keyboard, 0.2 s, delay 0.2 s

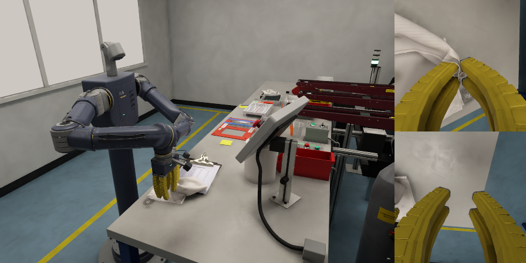R -132 611 867, 0 100 0, -42 0 -91, 32. L -138 715 1073, 5 84 -54, -40 -48 -78, 2. Camera 1661, -1 38 92, 100 3 0

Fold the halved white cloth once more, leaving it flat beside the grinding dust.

R> x2 L> a21 f12 w4 i2 j1 x2
